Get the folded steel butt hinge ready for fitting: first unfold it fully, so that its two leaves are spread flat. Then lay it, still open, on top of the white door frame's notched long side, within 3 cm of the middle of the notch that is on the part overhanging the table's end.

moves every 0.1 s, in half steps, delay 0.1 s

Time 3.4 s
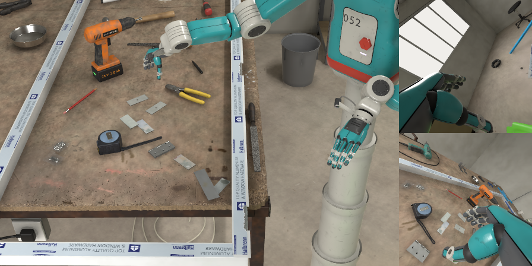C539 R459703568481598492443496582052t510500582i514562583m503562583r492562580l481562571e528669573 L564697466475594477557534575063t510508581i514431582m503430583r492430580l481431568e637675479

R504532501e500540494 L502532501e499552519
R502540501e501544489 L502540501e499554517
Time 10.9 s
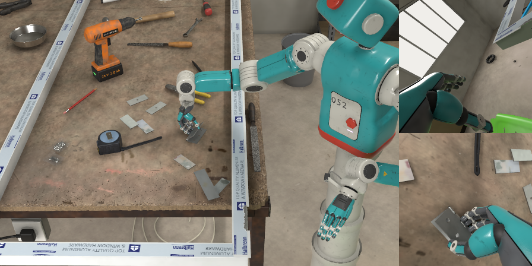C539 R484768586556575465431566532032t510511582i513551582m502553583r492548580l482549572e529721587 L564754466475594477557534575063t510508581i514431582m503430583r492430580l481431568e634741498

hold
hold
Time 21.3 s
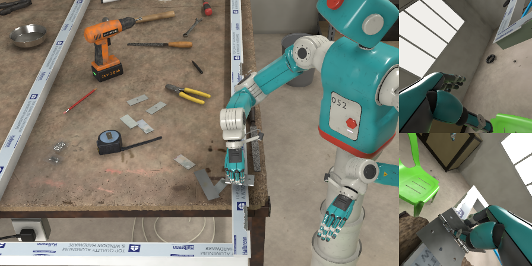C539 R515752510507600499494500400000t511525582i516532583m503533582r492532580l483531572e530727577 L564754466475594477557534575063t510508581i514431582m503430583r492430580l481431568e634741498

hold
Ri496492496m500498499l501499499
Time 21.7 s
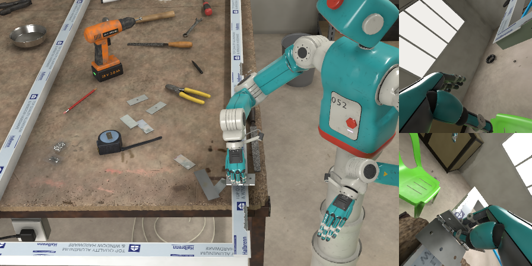C539 R515752510507600499495500400000t511525582i517532582m503533582r492532580l483530572e530727577 L564754466475594477557534575063t510508581i514431582m503430583r492430580l481431568e634741498

hold
R501500502
hold
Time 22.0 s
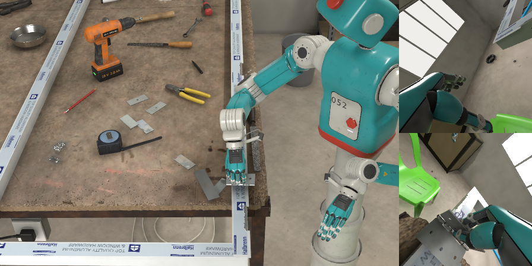C539 R515752510507600499495500400000t511525582i517532582m503533582r492532580l483530572e530727577 L564754466475594477557534575063t510508581i514431582m503430583r492430580l481431568e634741498

hold
R502498501
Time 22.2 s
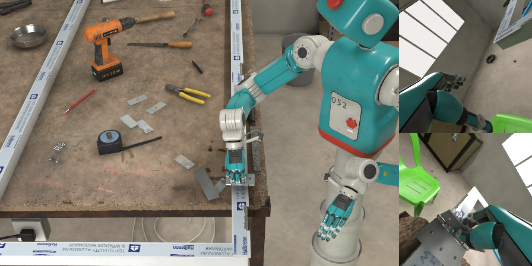C539 R515753510507600499495500400000t511525582i517532582m503533582r492532580l483530572e530727577 L564754466475594477557534575063t510508581i514431582m503430583r492430580l481431568e634741498

hold
R502502501
R502506501
R502510499
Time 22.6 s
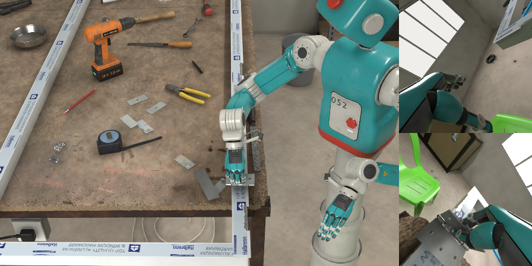C539 R515753510507600499495500400000t511525582i517532582m503533582r492532580l483530572e530727577 L564754466475594477557534575063t510508581i514431582m503430583r492430580l481431568e634741498

R502512499500498500500
R502514499
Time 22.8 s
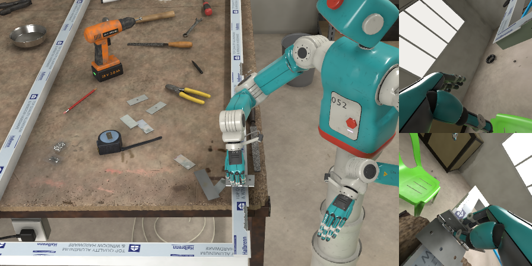C539 R515754510507600499495500400000t511525582i517532582m503533582r492533580l483530572e530727577 L564754466475594477557534575063t510508581i514431582m503430583r492430580l481431568e634741498

R502514501t502517493i496491496r500498499
R502510501
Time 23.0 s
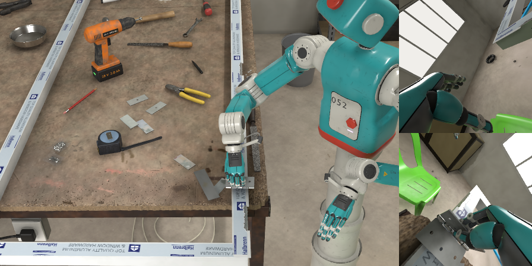C539 R515756510507600499496500400000t511525582i517532582m503533582r492532580l483530572e531728577 L564754466475594477557534575063t510508581i514431582m503430583r492430580l481431568e634741498

hold
hold
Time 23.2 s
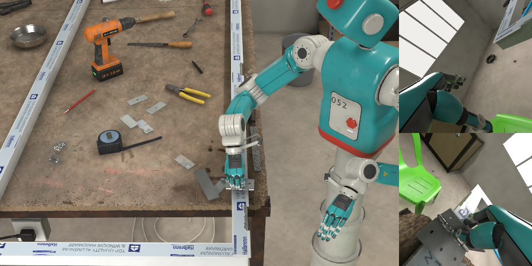C539 R515757510507600499496500400000t511526582i515533583m503533582r492532579l483530572e531728577 L564754466475594477557534575063t510508581i514431582m503430583r492430580l481431568e634741498

hold
Rt500508497i498495498m500499499
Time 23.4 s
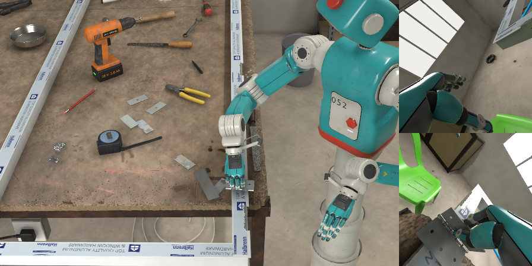C539 R515757510507600499496500400000t511526582i515533583m503533582r492532579l483530572e531728577 L564754466475594477557534575063t510508581i514431582m503430583r492430580l481431568e634741498

Rt500499500i500499500m500499500r500501500
Rt500498500i500502501m500502500r500502500l500502500
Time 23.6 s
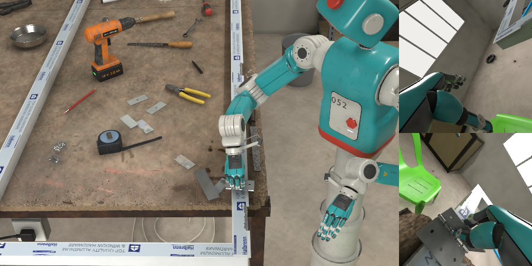C539 R515757510507600499496500400000t511525582i515534583m503533582r492532579l483530572e531728577 L564754466475594477557534575063t510508581i514431582m503430583r492430580l481431568e634741498

R502500501t500496500i501504501m500504500r500505500l499505501
Rt500496499i500511500m500506500r500507500l499510501
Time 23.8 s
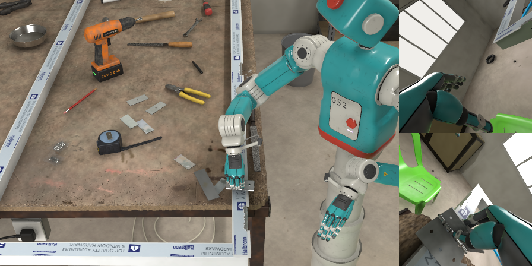C539 R515757510507600499496500400001t511523583i515534583m503534582r492533579l484531572e531728577 L564754466475594477557534575063t510508581i514431582m503430583r492430580l481431568e634741498

Rt499497500i499509500r500506501l499506500
Rt499500500i499503499m500503501l500504500
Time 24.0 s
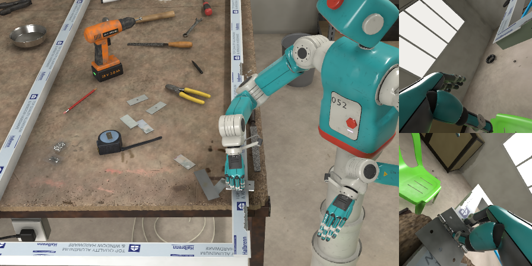C539 R515757510507600499496500400008t511521582i515540584m503538582r492538579l483537572e531728577 L564754466475594477557534575063t510508581i514431582m503430583r492430580l481431568e634741498

Rl499504500
R502492499
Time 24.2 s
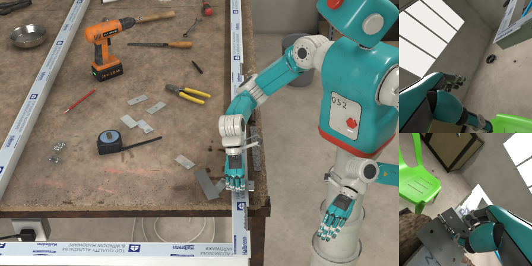C539 R515757510507600499496500400010t510521582i514542583m503539582r492540580l483539572e531728577 L564754466475594477557534575063t510508581i514431582m503430583r492430580l481431568e634741498

R502480499i500499500
R502470501
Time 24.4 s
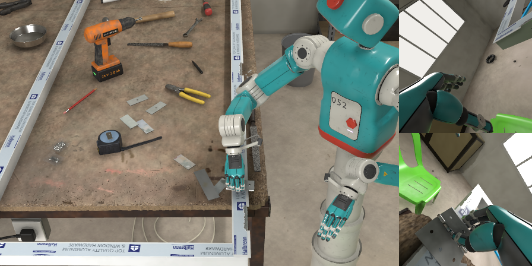C539 R515756510507600499496500400009t510521582i514541583m503540583r492540580l482541572e530728577 L564754466475594477557534575063t510508581i514431582m503430583r492430580l481431568e634741498

R502466501
R504470505496502501500
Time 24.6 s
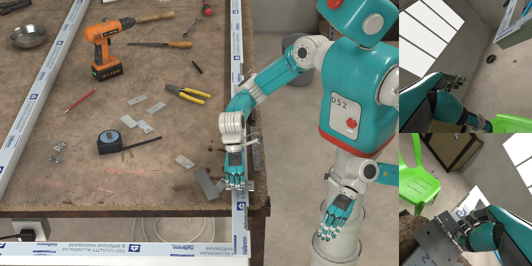C539 R515754510507600499496500400009t510521582i514541583m503540583r492540580l482542572e530727577 L564754466475594477557534575063t510508581i514431582m503430583r492430580l481431568e634741498

R503480512490508501500
R503488518484512500500e516506529
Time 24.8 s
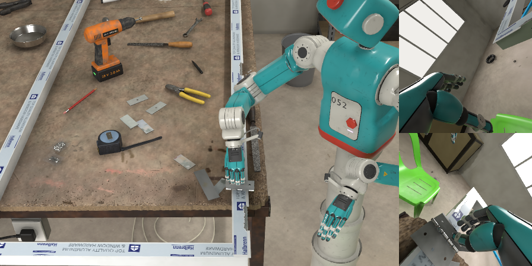C539 R515750510506600497494498400009t510522582i514540583m503540583r492540580l482542572e530726579 L564754466475594477557534575063t510508581i514431582m503430583r492430580l481431568e634741498

R504490520482512501500
R504496522478510502500
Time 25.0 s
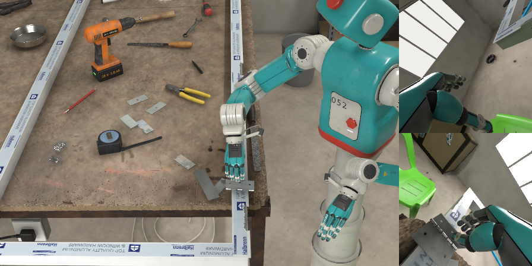C539 R515749512506599490490491401009t510522582i514540583m503540583r492540580l482542572e532727583 L564754466475594477557534575063t510508581i514431582m503430583r492430580l481431568e634741498

R505504526470504504500
R507514523466500505500
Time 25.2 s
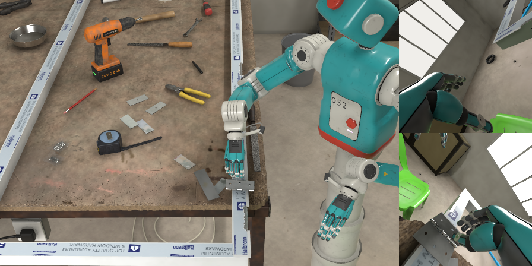C539 R515749513505599484487485402009t510522582i514540583m503540583r492540580l482542572e533727585 L564754466475594477557534575063t510508581i514431582m503430583r492430580l481431568e634741498

R504524515468500505500
R502534508478502502500
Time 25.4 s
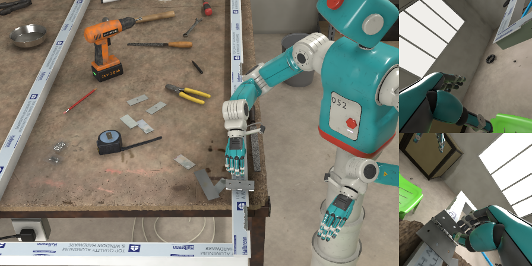C539 R516751516503595469488470406009t510522582i514540583m503540583r492540580l482542572e539727592 L564754466475594477557534575063t510508581i514431582m503430583r492430580l481431568e634741498

R502538501490502501500
R503534497
